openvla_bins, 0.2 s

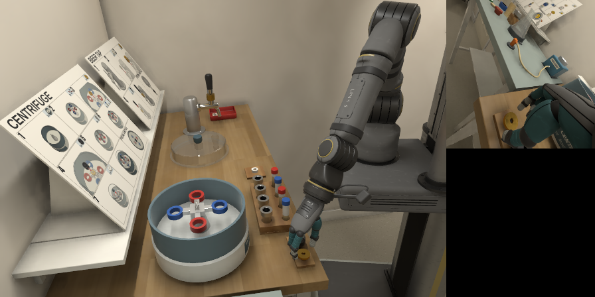R 174 216 686, 8 88 47, -80 34 -49, 26, tips 13 12 105, 13 66 106, 5 36 62. Base. Camera 563, -9 -88 -47

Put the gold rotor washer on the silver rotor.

128 132 130 128 128 128 83 128 128 128 128 128 128 128 128 128 128 128 128
